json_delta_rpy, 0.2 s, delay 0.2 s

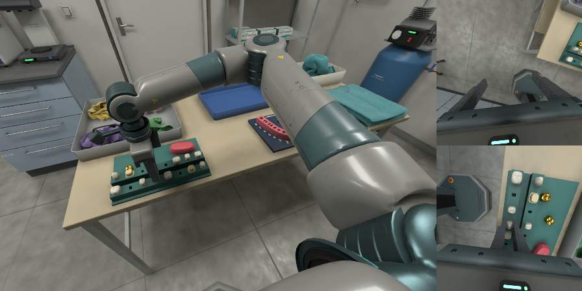R 522 -15 64, 0 0 -100, 99 -11 0, 18. L 441 422 264, -1 0 -100, 33 -94 0, 128. Base. Head -28 44. Camera 128 -36 519, 64 -34 -69, -46 -89 0

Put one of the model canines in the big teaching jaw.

{"right": {"position": {"x": -1.3, "y": -29.9, "z": 19.4}, "rotation": {"roll": 0.0, "pitch": -0.1, "yaw": 3.1}, "grip": 0.00}, "left": {"position": {"x": -0.1, "y": 0.4, "z": -0.1}}}
